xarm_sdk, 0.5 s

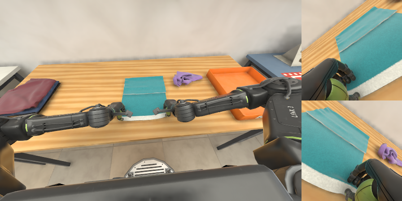R 394 -125 15, 4 7 -100, 100 -3 3, 16, tips 16 34 122, 21 64 124, 4 66 124, -13 64 121, -27 66 109. L 399 129 17, 4 -8 -100, -100 4 -4, 28, tips 15 -26 124, 21 -68 125, 4 -69 125, -12 -66 122, -28 -69 109. Base. Head -5 52. Camera 95 -6 527, 61 -5 -79, -9 -100 0
right.set_servo_cartesian([394.1, -124.6, 15.4, 178.1, -4.2, 88.2])
right.set_gripper_position(139)
right.move_thumb(16.2, 34.4, 121.7)
right.move_index(21.0, 63.7, 124.1)
right.move_middle(4.1, 66.4, 123.9)
right.move_ring(-12.6, 64.0, 121.2)
right.move_little(-27.2, 65.9, 109.2)
left.set_servo_cartesian([398.9, 128.9, 16.7, -177.6, -4.3, -92.5])
left.set_gripper_position(248)
left.move_thumb(14.5, -25.7, 123.7)
left.move_index(21.0, -68.0, 124.8)
left.move_middle(3.7, -69.4, 124.8)
left.move_ring(-12.5, -66.3, 121.5)
left.move_little(-28.0, -68.8, 109.2)
base.move(0.0, 0.0, 0.0)
head.move(-5.1, 51.9)

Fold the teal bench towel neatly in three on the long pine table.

right.set_servo_cartesian([393.3, -124.5, 11.6, 178.5, -4.3, 88.2])
right.set_gripper_position(148)
right.move_thumb(15.4, 32.4, 123.3)
right.move_index(21.0, 62.9, 124.8)
right.move_middle(4.1, 64.5, 123.7)
right.move_ring(-12.5, 60.4, 121.2)
right.move_little(-27.3, 62.7, 109.2)
left.set_servo_cartesian([399.5, 129.2, 13.0, -177.6, -4.2, -92.5])
left.set_gripper_position(80)
left.move_thumb(15.8, -37.6, 122.1)
left.move_index(21.1, -60.6, 124.4)
left.move_middle(3.7, -65.0, 123.9)
left.move_ring(-12.5, -62.4, 121.4)
left.move_little(-27.6, -63.8, 109.2)
base.move(0.1, -0.1, 0.0)
